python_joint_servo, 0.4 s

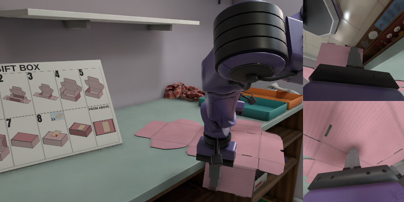R joints 122 10 36 94 -25 -44 -16, 505 -37 818, 0 24 -97, -94 34 8, 0. L joints 120 60 34 127 -80 -54 4, 396 215 770, 8 -19 -98, 94 33 1, 0. Torso joints 680. Base. Camera 50 878 1166, 64 -73 -23, -75 -67 2
right.servo_j([2.134, 0.172, 0.622, 1.643, -0.428, -0.761, -0.285])
right.gripper.move(0.000)
left.servo_j([2.088, 1.047, 0.599, 2.217, -1.397, -0.944, 0.075])
left.gripper.move(0.000)
torso.move(0.680)
base.move(0.000, 0.000, 0.000)

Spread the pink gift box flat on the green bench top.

right.servo_j([2.121, 0.170, 0.620, 1.635, -0.429, -0.758, -0.289])
left.servo_j([2.196, 1.134, 0.569, 2.262, -1.319, -1.038, 0.037])
